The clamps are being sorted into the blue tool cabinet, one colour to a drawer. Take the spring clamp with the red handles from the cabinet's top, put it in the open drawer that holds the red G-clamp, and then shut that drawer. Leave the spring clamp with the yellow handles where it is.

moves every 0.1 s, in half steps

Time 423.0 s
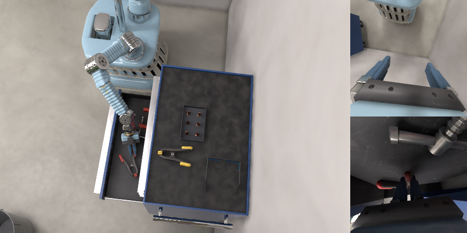C571 R458972359513567427599499517014e412896462 L550896614500600500511500599094e481863643

R499496502499500502528
hold
hold
hold
hold
hold
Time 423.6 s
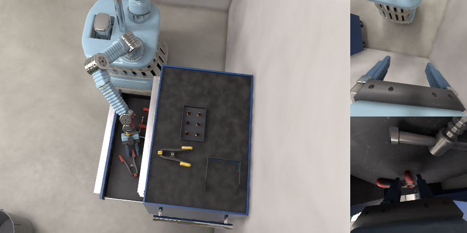C571 R458972359512567427599500517042e412896462 L550896614500600500511500599094e481863643

R496478505
R494458511501502498500
R495434514
R494420515
R483416517500494500500
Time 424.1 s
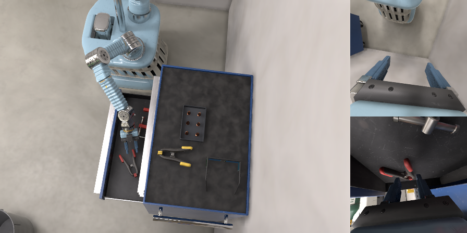C571 R457962361512567427599500516042e414888468 L550896614500600500511500599094e481863643

R465422521500490500460
R441438523498484499460
R425454524498480499461
R409464525497478498500
R405472524497474498500e378590541
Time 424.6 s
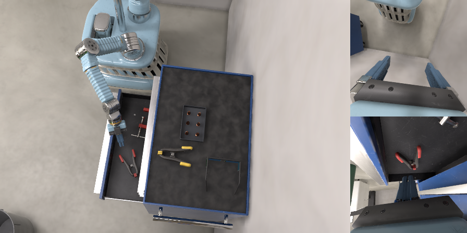C571 R442946367522566428596500529000e397890480 L550896614500600500511500599094e481863643

R399478525497474498500e387606539
R399486525498472499500
R403494528498472499500
R404504529497470498500
R416524530497470498500
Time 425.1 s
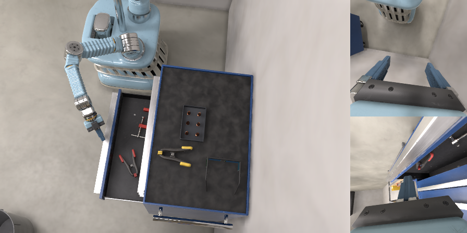C571 R419942373538564433587500549000e374915489 L550896614500600500511500599094e481864643

R426544530497470498500
R448560526498470499500e478574506
R470564520500472497500e490544500
R501556513500480497500e497520498
R519544504498488499500e501504496
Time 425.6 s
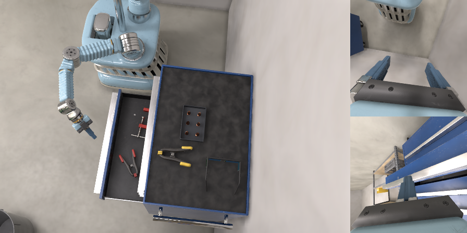C571 R406956379556561444571499571000e369930491 L550896614500600500511500599094e481864643

R526532502500492500500e502500497
R520518500e504494495
R512506501500498500500
hold
hold
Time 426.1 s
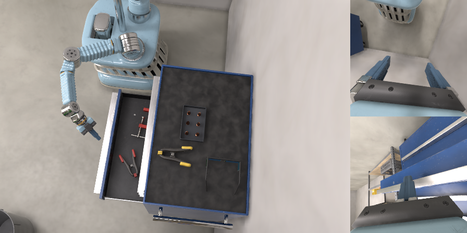C571 R410962379558561446568500573000e370930490 L550896614500600500511500599094e481864643

hold
hold
R502496501
hold
R502496501
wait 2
R510496500
R524496498
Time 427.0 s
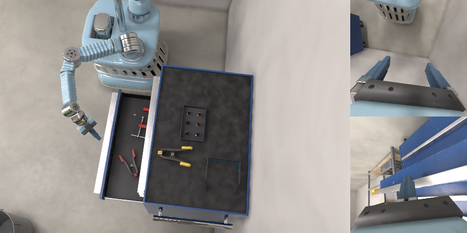C571 R411962379558561446568500573000e370930490 L550896614500600500511500599094e481864643

R545496496
R561496495499498502500
R585496493
R596496491
R599496491
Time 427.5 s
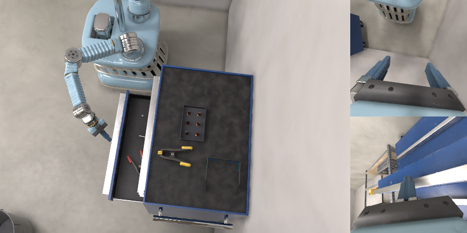C571 R428962377558561447568501574000e373925485 L550896614500600500511500599094e481864643

R598496492
R598496492
R598496492
R599494491
R598494492
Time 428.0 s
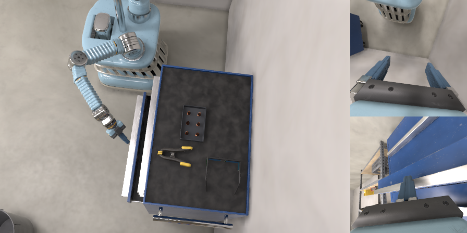C571 R453962374558561447568500574000e382915476 L550896614500600500511500599094e481864643

R592494493
R585496493500500500500
R568496493
R551494495
R534494498
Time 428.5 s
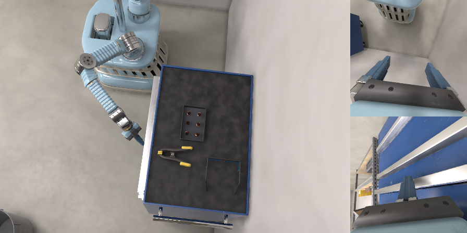C571 R473962372558562447568500574000e395907467 L550896614500600500511500599094e481864643

R524496501
R512496501
R504496501
hold
hold
R486490502
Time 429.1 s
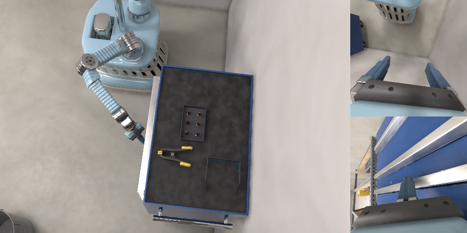C571 R476962372558562447568500574000e397905466 L550896614500600500511500599094e481864643

R468482503500500500540e472518514
R442474507500500500540e457524525
R428468509500500500540e452522534
R420466511498500499540e454518538
R423466510501500498540
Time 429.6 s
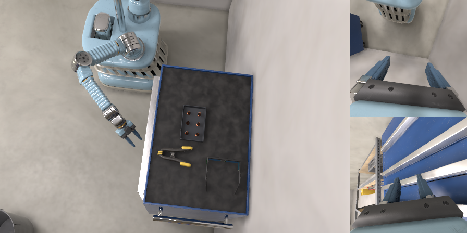C571 R462956373558562446568501574051e387910473 L550896614500600500511500599094e481864643

R435470507501500498540
R454478506500498500529
R475488504
R490494503500500500500
hold
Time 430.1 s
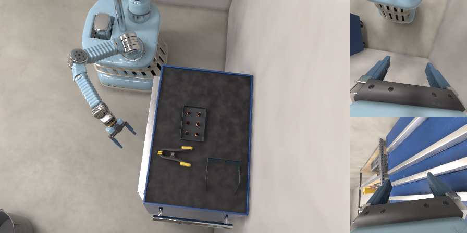C571 R451952374558562447567500574094e382912477 L550896614500600500511500599094e481864643

hold
hold
hold
hold
hold
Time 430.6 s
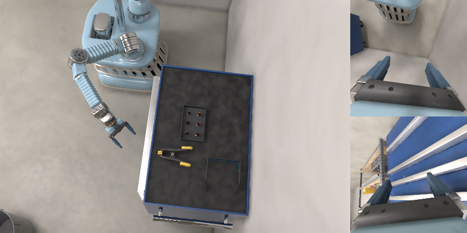C571 R451952374558562447567500574094e382912477 L550896614500600500511500599094e481864643

hold
hold
hold
hold
hold
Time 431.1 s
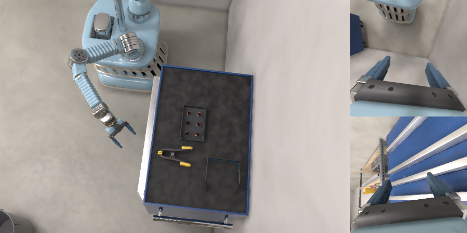C571 R451952374558562447567500574094e382912477 L550896614500600500511500599094e481864643

done
